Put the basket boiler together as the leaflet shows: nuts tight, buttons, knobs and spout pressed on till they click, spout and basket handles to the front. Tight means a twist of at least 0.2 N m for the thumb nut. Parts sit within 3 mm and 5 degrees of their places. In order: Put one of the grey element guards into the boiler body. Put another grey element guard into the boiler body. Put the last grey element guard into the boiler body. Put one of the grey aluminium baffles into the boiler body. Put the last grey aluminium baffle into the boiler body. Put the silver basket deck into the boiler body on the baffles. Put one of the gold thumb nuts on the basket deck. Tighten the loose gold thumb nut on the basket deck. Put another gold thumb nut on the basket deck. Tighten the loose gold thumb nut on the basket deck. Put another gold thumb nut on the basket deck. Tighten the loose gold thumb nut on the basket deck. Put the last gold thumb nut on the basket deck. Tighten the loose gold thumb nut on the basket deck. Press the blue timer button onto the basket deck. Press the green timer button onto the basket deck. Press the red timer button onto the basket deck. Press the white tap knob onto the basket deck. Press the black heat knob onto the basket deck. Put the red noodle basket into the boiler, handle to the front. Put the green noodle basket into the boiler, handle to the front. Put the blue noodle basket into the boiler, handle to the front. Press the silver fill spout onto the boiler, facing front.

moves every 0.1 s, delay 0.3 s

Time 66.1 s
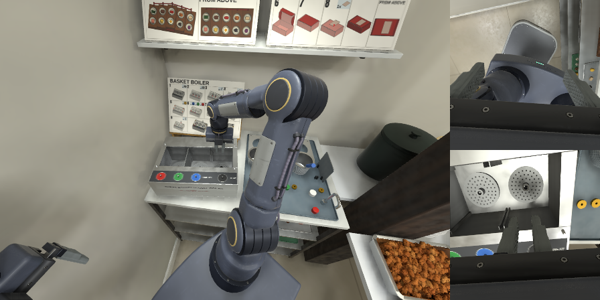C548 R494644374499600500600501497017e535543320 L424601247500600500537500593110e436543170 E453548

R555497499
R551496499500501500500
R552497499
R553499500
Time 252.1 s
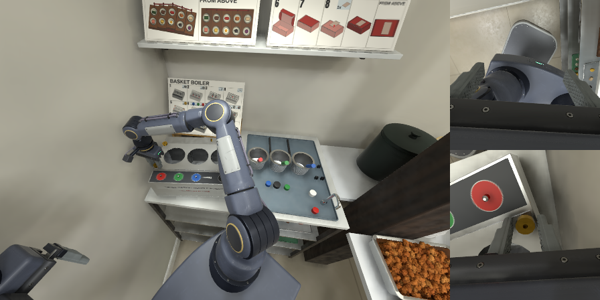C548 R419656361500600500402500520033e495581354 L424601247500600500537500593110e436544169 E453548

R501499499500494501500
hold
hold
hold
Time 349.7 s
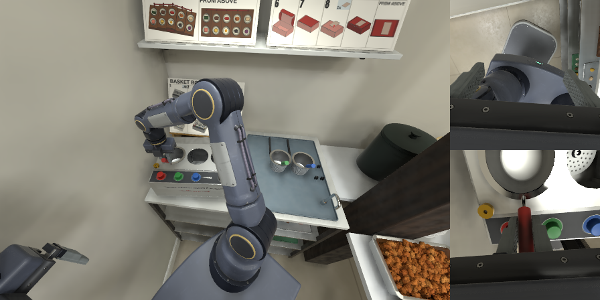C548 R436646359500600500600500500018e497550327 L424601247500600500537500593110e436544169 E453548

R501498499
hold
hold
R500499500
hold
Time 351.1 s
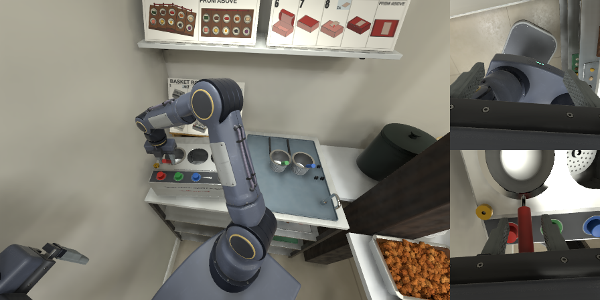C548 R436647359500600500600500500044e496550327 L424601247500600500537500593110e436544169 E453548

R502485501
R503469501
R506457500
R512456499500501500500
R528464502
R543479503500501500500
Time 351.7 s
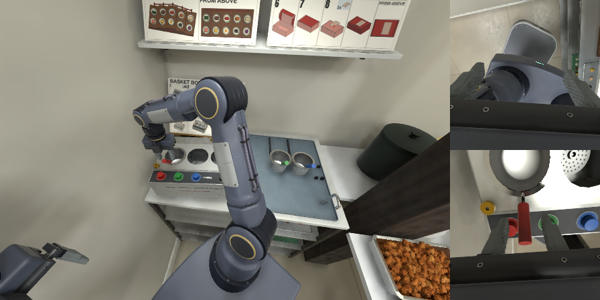C548 R436639359500600500600500500044e499548326 L424601247500600500537500593110e436544169 E453548

R552491503500502500500
R554498502
R554501502500501500500
R555502502
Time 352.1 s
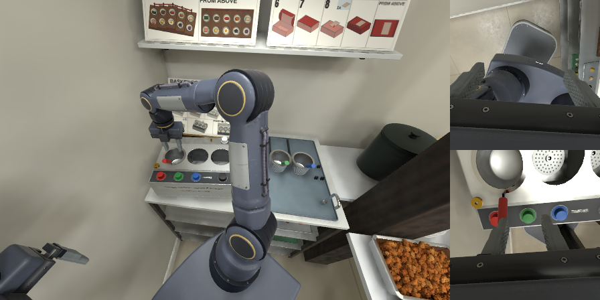C548 R450626360500600500600500498044e510543321 L424601247500600500537500593110e436544169 E453548

R554502502500501500500
R554501502500502499500
R554501502
R554501501500501500500
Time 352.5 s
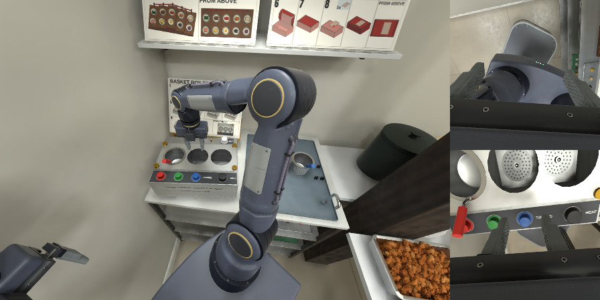C548 R472627362499600500600501496044e525539314 L424601247500600500537500593110e436543170 E453548

R555501501500501500500
R555501501
R554501502500502499500
R554502504
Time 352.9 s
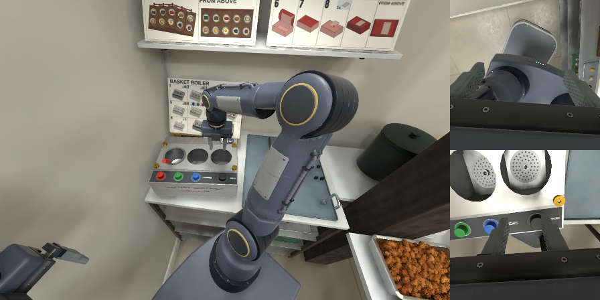C548 R492627364500600500600500495044e537538306 L424601247500600500537500593110e436543170 E453548

R556503504
R556503504500501500500
R557503504500502500500
R555503503
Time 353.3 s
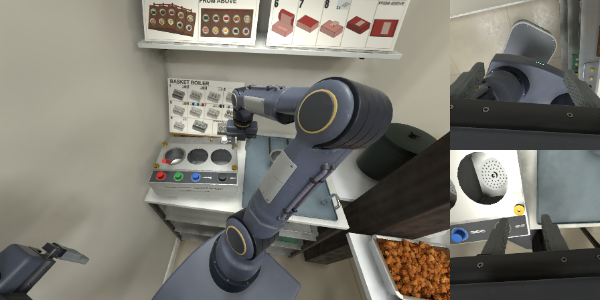C548 R518628366500600500600500492044e542538299 L424601247500600500537500593110e436543170 E453548

R554503501500501499500
R554503500500501499500
R554505501
R553509503500502500500
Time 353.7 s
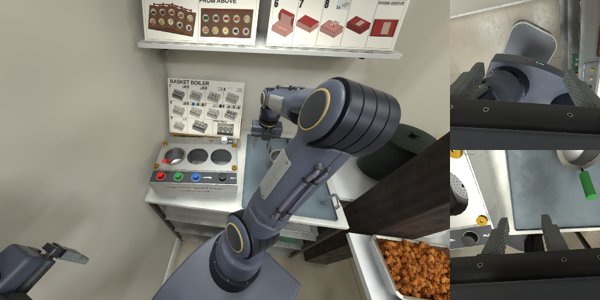C548 R541630368499600500600501491044e542537297 L424601247500600500537500593110e436543170 E453548

R547516503
R536523501500501499500
R520526500500501499500
R508525499
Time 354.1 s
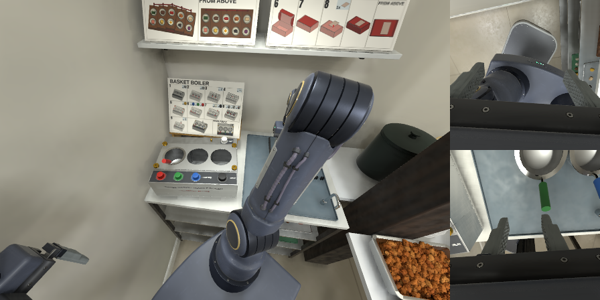C548 R561632369499600500599501489044e539538303 L424601247500600500537500593110e436543170 E453548

R501515499
hold
hold
hold
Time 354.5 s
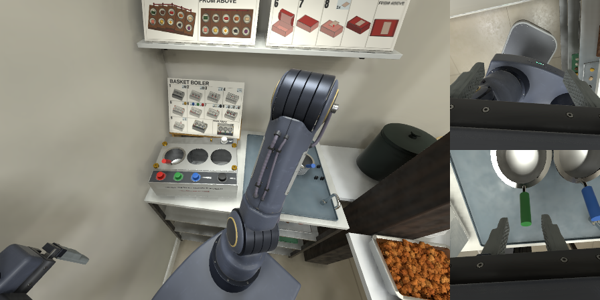C548 R571642369500600500599500487044e535541315 L424601247500600500537500593110e436543169 E453548

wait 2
R499500499
hold
R499499500
hold
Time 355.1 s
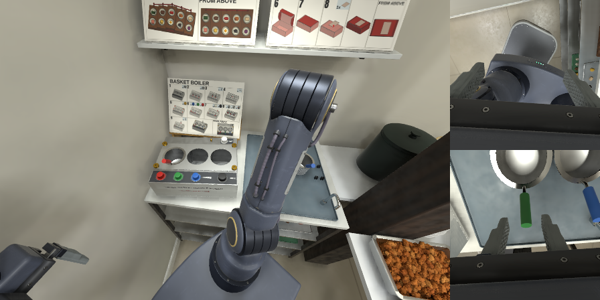C548 R571644369500600500599500487044e535541316 L424601247500600500537500593110e436543170 E453548

hold
R501511500
R501522501
R501530501
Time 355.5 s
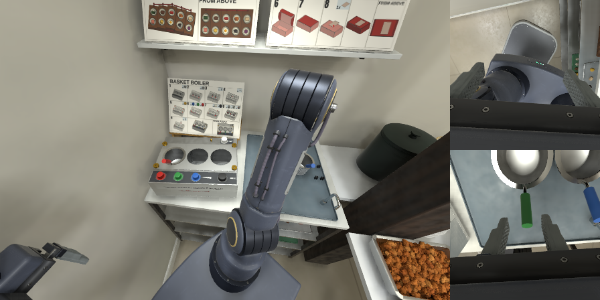C548 R571644370500600500599500487044e535541316 L424601247500600500537500593110e436543170 E453548

R501530500
R501525499
R501518498
R500509498
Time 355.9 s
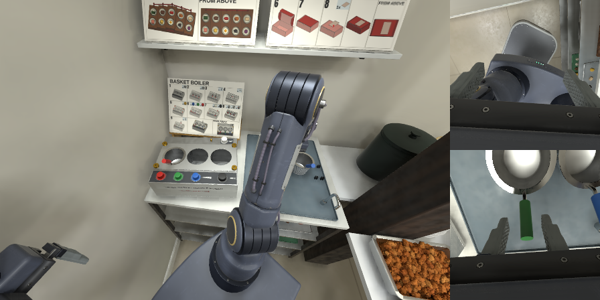C548 R571652370500600500599500487044e534544322 L424601247500600500537500593110e436543170 E453548

hold
hold
R500499499501500500460
R500499499501500500460
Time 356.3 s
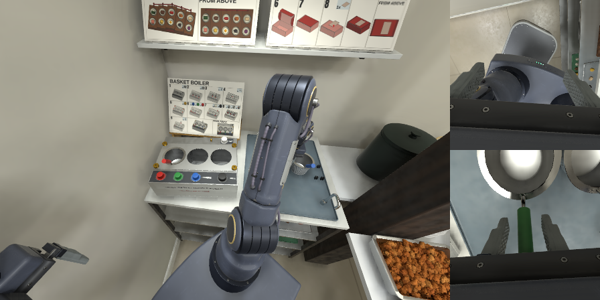C548 R572660370500600500599500487044e534548328 L424601247500600500537500593110e436543169 E453548

R500499499500500500460
hold
R500499499500500500460
hold
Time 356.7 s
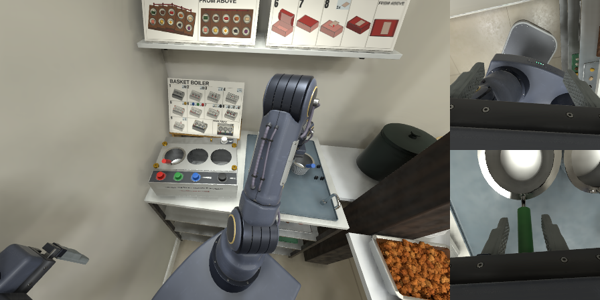C548 R572660370500600500599500487044e534548327 L424601247500600500537500593110e436543170 E453548

hold
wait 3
R499485498
R497470498
R492459498
